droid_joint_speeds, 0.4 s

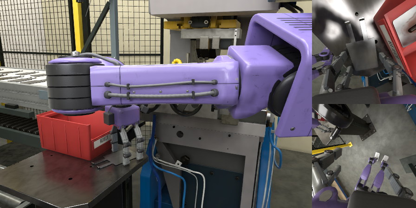R joints 92 60 -35 128 -77 90 -90, 422 3 1089, -5 43 -90, -2 -90 -43, 128. L joints 49 90 -26 105 87 -83 142, 512 406 899, 0 0 -100, 92 40 0, 94. Torso joints 421. Camera -241 549 1263, 92 -31 -25, -32 -95 1

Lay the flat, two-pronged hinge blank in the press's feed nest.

[0.00, 0.00, 0.00, 0.00, 0.00, 0.00, 0.00, 0.00, 0.00, 0.00, 0.00, -0.01, 0.00, 0.00, 0.00, 0.46, 0.000]
